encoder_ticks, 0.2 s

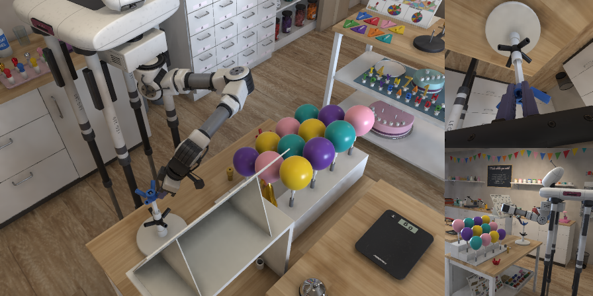R joints -24 102 91 108 51 73 67, 559 -304 1030, -41 -27 -87, 56 -83 -1, 11. Torso joints 688. Base. Camera 1250 -767 2004, -47 54 -70, 78 63 -5
1777,3212,3081,3275,2628,2879,2814,11,688,0,0,2048

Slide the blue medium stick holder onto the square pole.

1780,3194,3125,3284,2654,2844,2827,0,687,0,0,2048
